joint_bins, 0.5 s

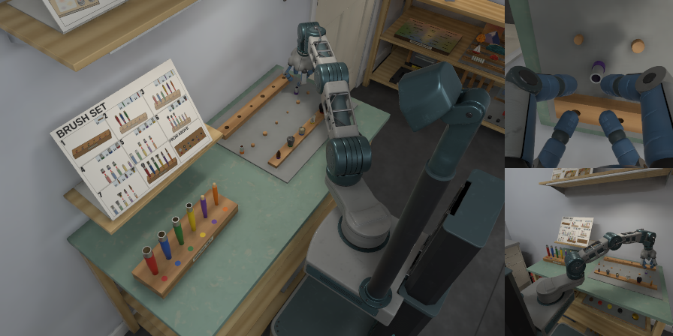R joints 35 10 59 39 -3 66 -91, 632 -508 97, 20 -17 -97, 66 75 0, 42, tips 0 -31 157, 31 0 157, 0 30 158, -31 0 157. Torso joints 594. Base. Camera -86 751 1184, 39 -52 -76, -80 -60 0

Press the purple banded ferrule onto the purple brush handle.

124 133 129 144 129 111 126 67 128 128 128 128 128 128 128 128 128 128 128 128 128 128 128 128
